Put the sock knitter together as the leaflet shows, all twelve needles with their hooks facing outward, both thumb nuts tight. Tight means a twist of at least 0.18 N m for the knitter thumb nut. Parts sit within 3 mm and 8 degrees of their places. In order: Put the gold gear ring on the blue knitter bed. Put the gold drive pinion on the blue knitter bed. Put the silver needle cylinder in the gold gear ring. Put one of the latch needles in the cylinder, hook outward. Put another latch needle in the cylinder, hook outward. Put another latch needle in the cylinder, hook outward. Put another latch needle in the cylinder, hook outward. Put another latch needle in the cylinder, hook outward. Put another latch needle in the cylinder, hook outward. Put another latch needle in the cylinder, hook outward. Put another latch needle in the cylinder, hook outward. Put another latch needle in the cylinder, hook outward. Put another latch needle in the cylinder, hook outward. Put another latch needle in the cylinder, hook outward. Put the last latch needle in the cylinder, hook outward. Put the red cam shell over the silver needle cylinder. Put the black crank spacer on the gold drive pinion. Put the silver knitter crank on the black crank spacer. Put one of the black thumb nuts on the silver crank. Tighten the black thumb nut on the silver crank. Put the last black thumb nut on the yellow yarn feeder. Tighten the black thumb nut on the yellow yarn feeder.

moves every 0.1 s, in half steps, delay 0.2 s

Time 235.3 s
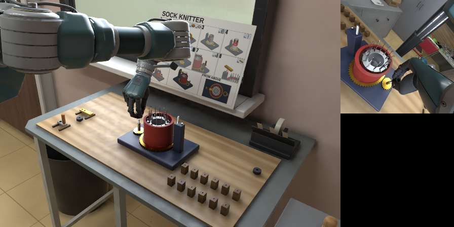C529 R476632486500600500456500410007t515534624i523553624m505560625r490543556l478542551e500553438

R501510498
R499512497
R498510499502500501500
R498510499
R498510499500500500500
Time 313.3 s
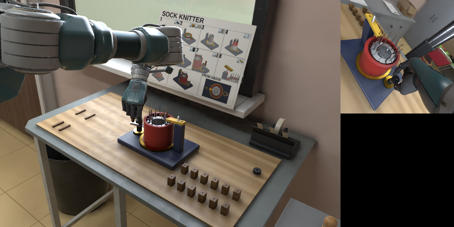C529 R476639487500600501479501402008t508531624i522563626m506545570r490542562l479541557e496558441

Rt504500500i497500500
Rt501497499i498503500
Rt501495500i499504500
Rt497497499i502502499
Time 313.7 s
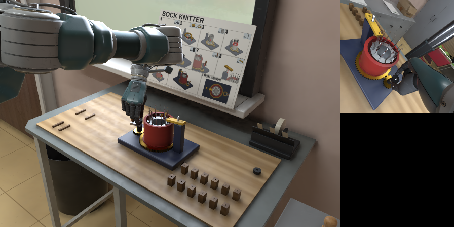C529 R475639487500600501480501402010t517530625i516565626m506545570r490542562l479541557e496558441

Rt491500500i509500500
R497500498t485504500i514496500
Rt485507500i514493500
Rt492509500i507492500
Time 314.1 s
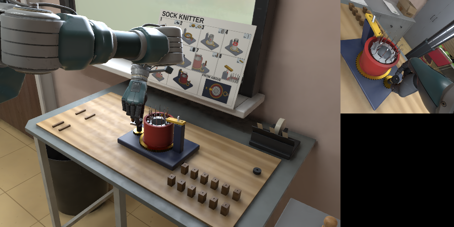C529 R476639487500600501479501402016t515526624i516568625m506545570r490542562l479541557e496558441

Rt502511499i499490498
Rt509514498i493487496
Rt511513498i493487496
Rt512508499i495490497
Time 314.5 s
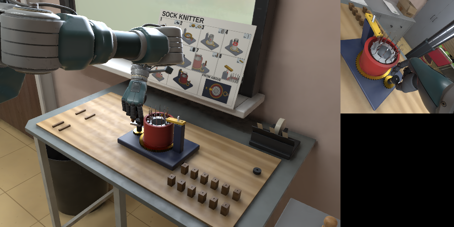C529 R476639487500600501479501402003t501534624i530559625m506545570r490542562l479541557e496558441

Ri495491497
Rt513508498i494490496
Rt512510497i493490495
Rt512511496i493489495
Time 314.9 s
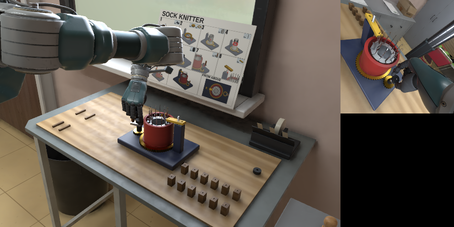C529 R476639487500600501479501402002t503535624i528558625m506545570r490542562l479541557e496558441

Rt512512495i494489495
Rt512513495i495488495
Rt510515495
Ri499486496
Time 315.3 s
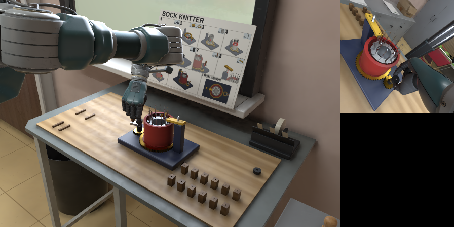C529 R476639486500600501479501402008t510531625i520563626m506545570r490542562l479541557e496558441

Rt502498500i498502500
Rt502495500i499505500
Rt499495500i500505500
Rt493498500i506502500
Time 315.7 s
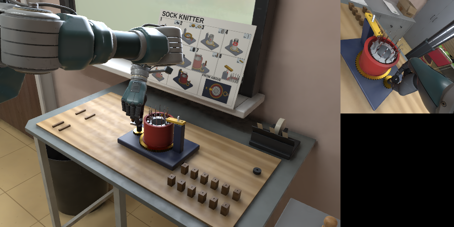C529 R475639487500600501480501402010t516530624i515564625m506545570r490542562l479541557e496558441

Rt486502500i512498500
Rt484507500i515493500
Rt489508500i510492500
Rt498510499i502491499
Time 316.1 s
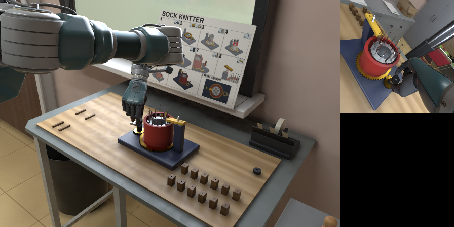C529 R476639487500600501479501402016t510526625i521568626m506545570r490542562l479541557e496558441

Rt507513499i495488497
Rt511514498i493486496
Rt512508499i494490497
hold
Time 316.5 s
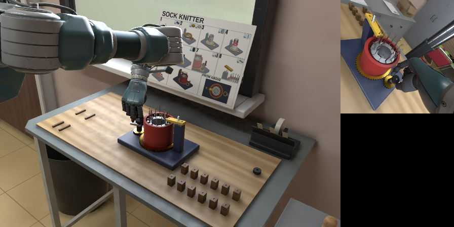C529 R476639487500600501479501402002t501535624i530559625m506545570r490542562l479541557e496558441

Rt512508498i494490496
Rt513509497i494490495
Ri493490495
Rt513512496i493489495
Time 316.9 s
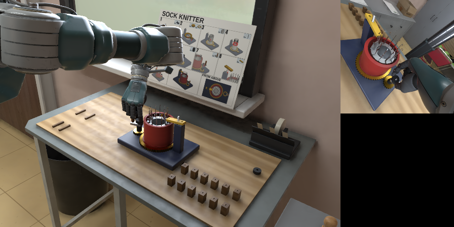C529 R476639486500600501479501402003t504534625i527559626m506545570r490542562l479541557e496558441

Rt512513496
Rt511514495i496487495
Rt510515495
Rt505500499i498501500
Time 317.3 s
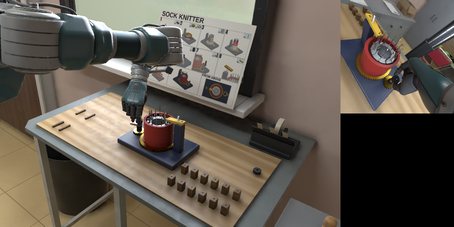C529 R476639486500600501479501402009t511530625i519563626m506545570r490542562l479541557e496558441

Rt503497500i499504500
Rt501496500
Rt496497500i504502500
Rt489500500i510499500
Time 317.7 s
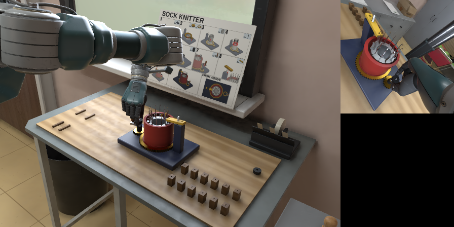C529 R476639487500600501479501402013t517528624i515566626m506545570r490542562l479541557e496558441

Rt484505500i514496500
Rt486508500i513493500
Rt494509499i506492499
Rt504512499i498489498
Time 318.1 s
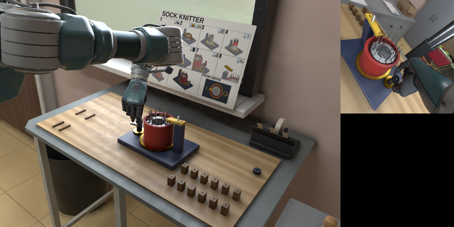C529 R476639487500600501479501402014t507527625i524566626m506545570r490542562l479541557e496558441

Rt510514498i492486496
Rt512509499i493489497
Rt512509499
Rt512509498i494490496
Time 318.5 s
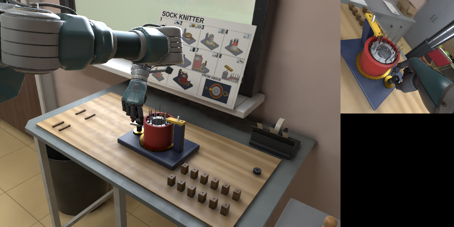C529 R476639487500600501479501402002t502535624i529559625m506545570r490542562l479541557e496558441

Rt512510498
Rt513510497i493489495
Rt513512496i493489495
Rt513513496
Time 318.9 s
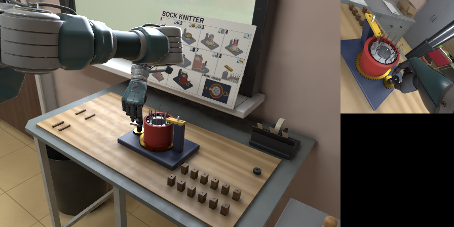C529 R476639487500600501479501402005t505533625i526561626m506545570r490542562l479541557e496558441

Rt512514495i495487495
Rt511515495
Rt504500499i497500500
Rt501497500i499502500
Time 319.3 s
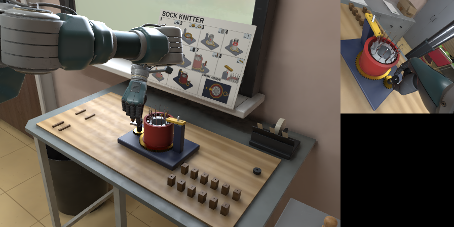C529 R476639487500600501479501402010t513530625i518564626m506545570r490542562l479541557e496558441

Rt500496500i499504500
Rt498497500i502503500
Rt492499500i508501500
Rt485503500i513497500
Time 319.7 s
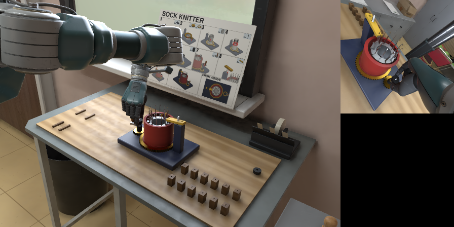C529 R476639487500600501479501402013t517528625i515566626m506545570r490542562l479541557e496558441

Rt484507500i514493500
Rt491508499i509492499
Rt501511499i501490498
Rt508513499i494487497
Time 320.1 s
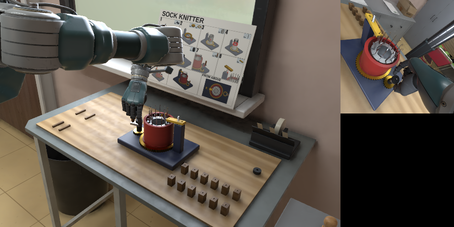C529 R476639487500600501479501402012t503528625i527565626m506545570r490542562l479541557e496558441

Rt510513498i492487496
Rt512508499i494491497
hold
Rt512508498i494491496
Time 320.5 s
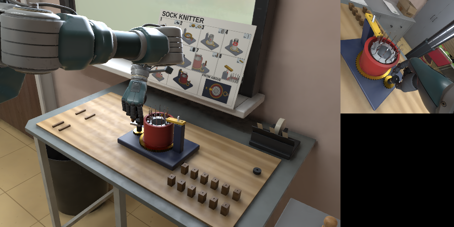C529 R476639487500600501479501402001t502536624i528558625m506545570r490542562l479541557e496558441

Rt512510497
Rt512511496i493490495
Rt512512496i494489495
Rt512513495i495488495
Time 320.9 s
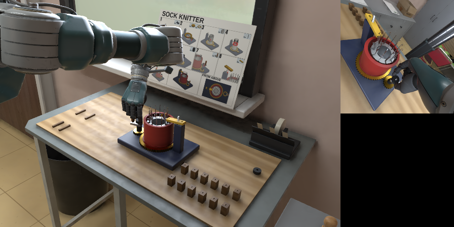C529 R476639487500600501479501402005t506533625i525560626m506545570r490542562l479541557e496558441

Ri497487496
Rt509515495
Rt503499500i497502500
Rt504496500i498505500
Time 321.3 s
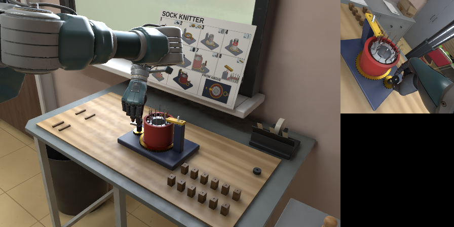C529 R476639486500600501479501402009t513530624i518563625m506545570r490542562l479541557e496558441

Rt503495500
Rt496497500i504503500
Rt488501500i511499500
Rt484506500i514494500
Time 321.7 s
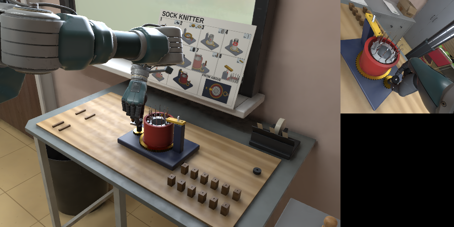C529 R476639487500600501480501402014t517527624i515567625m506545570r490542562l479541557e496558441

Rt488508500i512492500
Rt496510500i504491499
Rt505512499i496489497
Rt510514498i492486496
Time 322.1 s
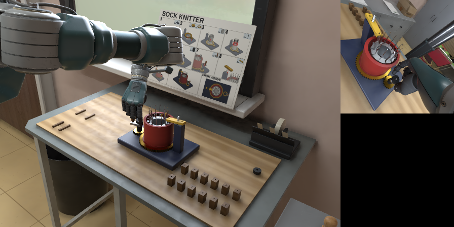C529 R476639487500600501479501402009t501530625i529563626m506545570r490542562l479541557e496558441

Rt512509499i494490497
hold
Rt512508498i495491496
Rt513509498i494491496
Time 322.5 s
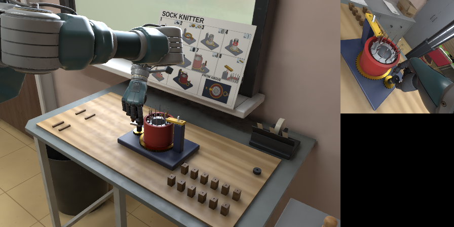C529 R476639487500600501479501402001t503535625i528558625m506545570r490542562l479541557e496558441

Rt514509497i493490496
Rt515510497i493490496
Rt516510496i494490495
Rt517511497i494489496
Rt518512497
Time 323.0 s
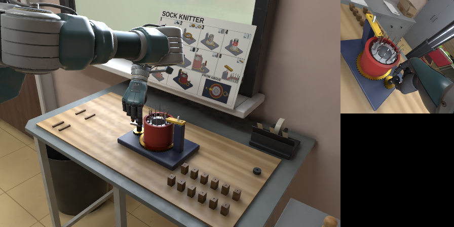C529 R476639486500600501480501402004t502534623i523560625m506545570r490542562l479541557e496558441

Rt513497501i496503500
Rt510494501i498505500
R504498500t509493501i499506500
Rt503496500i503504500
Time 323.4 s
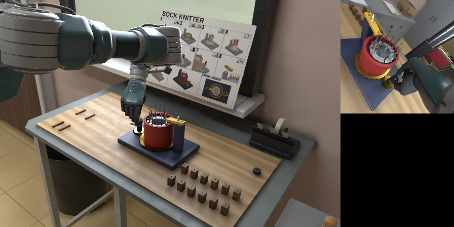C529 R475639486500600501480501402006t508532623i515563625m506545570r490542562l479541557e495558441

Rt492499500i509501500
Rt485504500i514496500
Rt485507500i514493500
Rt492509500i507492500
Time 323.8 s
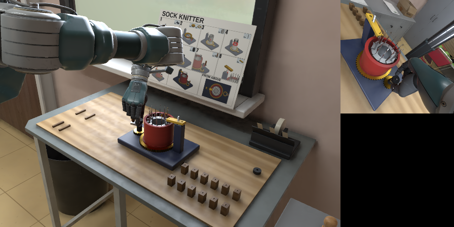C529 R476639487500600501479501402016t513526624i518568625m506545570r490542562l479541557e496558441

Rt502511499i499489498
Rt510514498i493486496
Rt511514498i493487496
Rt511508499i494491497
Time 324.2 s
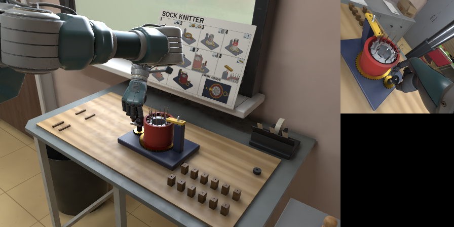C529 R476639487500600501479501402005t500533624i531561626m506545570r490542562l479541557e496558441

Rt511508499
Rt512508498i493491496
Rt513509497
Rt514510496i493490495
Rt516510497i494490496
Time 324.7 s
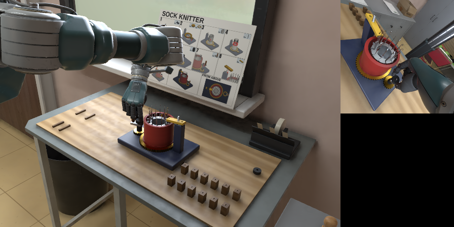C529 R476639487500600501480501402002t503535624i526559625m506545570r490542562l479541557e496558441

Rt517511497i494490496
Rt518512497
hold
Rt510507498i500493497
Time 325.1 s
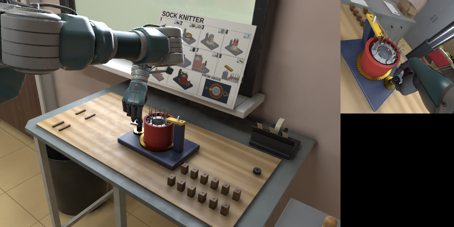C529 R476639486500600501480501402005t504533623i519561625m506545570r490542562l479541557e496558441

Rt509498500i499502499
Rt509492501i498507500
hold
hold
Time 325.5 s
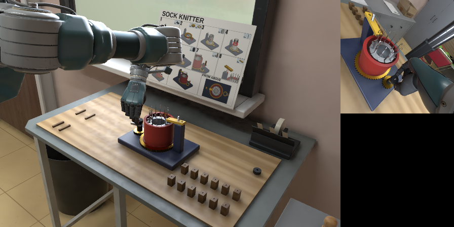C529 R475639486500600501480501402007t508532623i516562625m506545570r490542562l479541557e495558441

Rt501499500i500502500
Rt499500500
Rt499500500
Rm500499503r500499501l500500501
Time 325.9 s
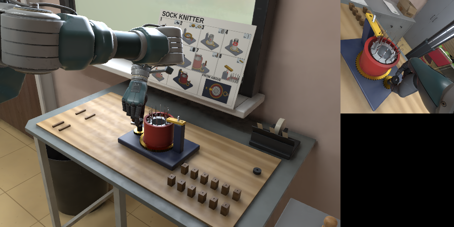C529 R476639487500600501479501402017t516525624i515568625m506545570r490542562l479541557e496558441

Rm500499504r500500502l500499503
Rm500499504r500500502
Rt500498500i500502500m500500502r500500502l500499502
Rm500500501
Rr500499501
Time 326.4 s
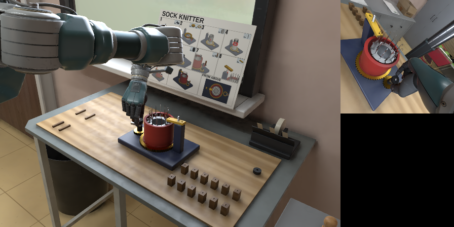C529 R476639487500600501479501402017t516525624i515569625m506544573r490541564l479540559e496558441

R498500499r500499501
R498502499
Rr500500501
hold
R496500500
R496502500
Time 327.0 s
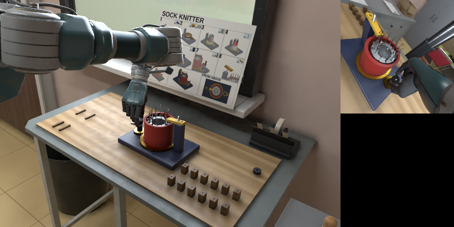C529 R476639487500600501479501402019t515523624i515571625m507544574r490540565l478539560e496558441

hold
R497502498
R498498499
R498498499r500499501
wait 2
Rr500500501
hold
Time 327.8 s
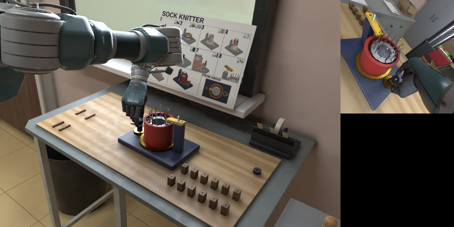C529 R476639487500600501479501402019t515523624i515571625m507544574r490540566l478539560e495558441

Rt500504500i500496500
Rr500501500
Rt500504500
Rt500504500i500496500
R497500498
Rt500504500i500496500
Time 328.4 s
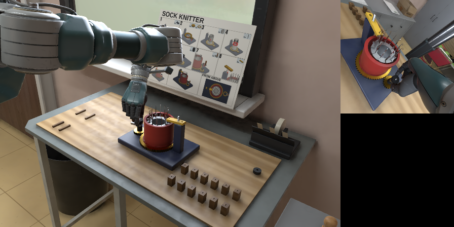C529 R476639487500600501479501402015t516526624i515568625m507544574r490540566l478539560e495558441

Rt499499500i500496500
Rt499500500i500501500
R497502498t500505499i501496499
Rt500511497i501492497m500500497r500500497l501500497
Rt501514496i502488496
Ri501489497m500500497r500500497
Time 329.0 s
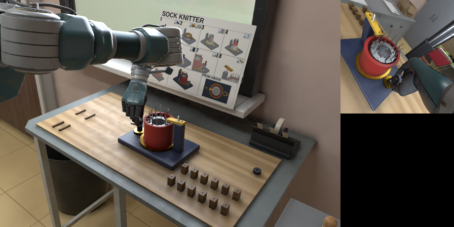C529 R476639487500600501479501402011t515528625i516564625m507544574r490541566l478539559e495558441

Rm500500497r500500497l501500498
R498502499m500500497l501500498
Rm500500497r500500497l500500498
Rm500500497r500500497l500500498
hold
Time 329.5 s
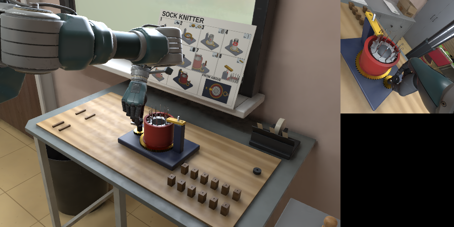C529 R476640487500600501479501402009t515529624i515563625m507544569r490540561l479539556e495558441

Rm500500497r500501497l500501498
R497502498
Rm500500497l500501498
hold
Rm500501498r499501499l500501499
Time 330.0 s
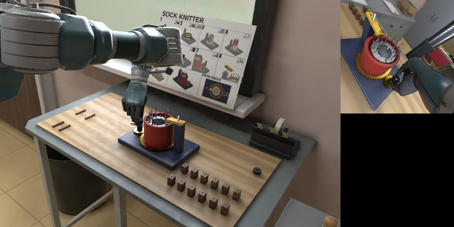C529 R476640487500600501479501402009t515529624i515563625m507544565r490541557l479540552e495558441

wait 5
R498502499500506500500
R498502499500518500500
R498502499500528500500
R497502498500532500500
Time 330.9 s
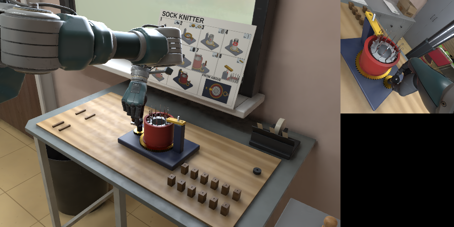C529 R476640487500600501478501402010t515530624i515563625m507545563r490542556l478541551e495558441

R497502498500534500500
R496502500500534500500
R496502500500534500500t506513497r500501499
R497502501502534501500
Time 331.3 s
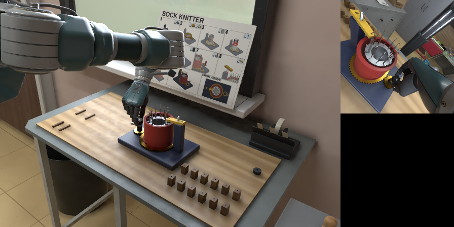C529 R476640487500600500459500409010t512529624i515563625m507545563r490542556l478541551e497560439

R498502499500534500500
R501500498500534500500
R501502498500534500500t507512497
R499502497501536498500
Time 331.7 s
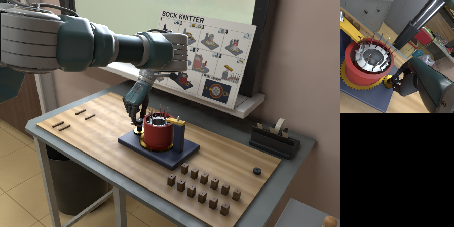C529 R475640487500600500439500421009t512530624i515563625m507545562r490543556l478541551e500561436

R499502497501536498500t510513497i501491497
R500502500500534500500
R500504500498534499500t513514497i501493498
R498500499500490500500
